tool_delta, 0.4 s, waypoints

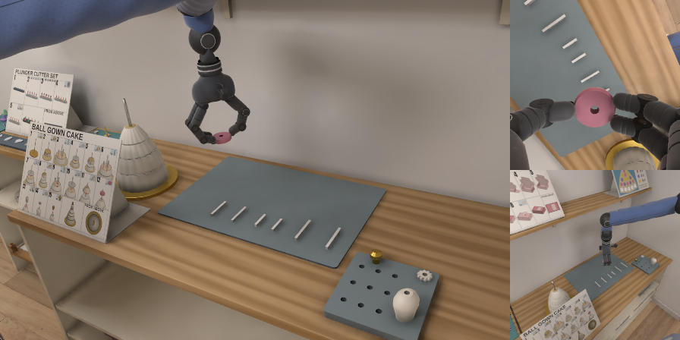R -139 513 1116, 2 100 0, -91 2 -40, 43, tips 0 -35 158, 15 30 161, -15 30 160. Base. Camera 788, -5 49 87, 100 10 0

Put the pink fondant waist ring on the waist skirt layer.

R370565455500500475485t500504498i500496499m500497499 B500500500
